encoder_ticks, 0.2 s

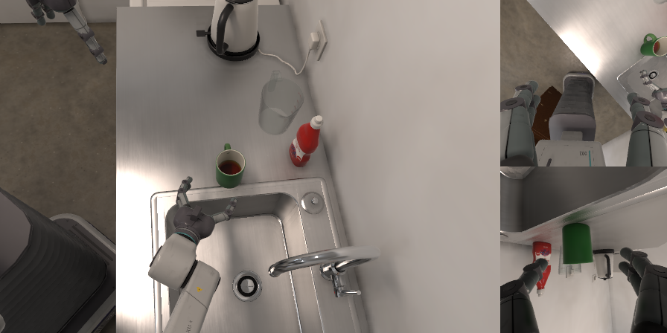R joints 26 109 -59 121 -80 -10 79, 483 -406 100, 83 25 -50, -29 96 0, 107, tips 0 -63 145, 12 61 147, -12 61 147. L joints 113 6 -76 64 -79 112 -28, 487 -56 390, 0 0 -100, 0 -100 0, 126, tips 0 75 145, 12 -74 147, -12 -74 147. Torso joints 305. Camera 258 -578 945, 38 15 -91, 59 -80 12
2339,3287,1381,3425,1133,1939,2948,107,0,-63,145,12,61,147,-12,61,147,3333,2120,1182,2775,1146,3324,1730,126,0,75,145,12,-74,147,-12,-74,147,305

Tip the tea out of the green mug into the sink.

2343,3258,1384,3399,1110,1942,2961,108,0,-63,145,12,62,146,-12,62,146,3333,2119,1182,2774,1146,3324,1729,126,0,75,145,12,-74,147,-12,-74,147,305
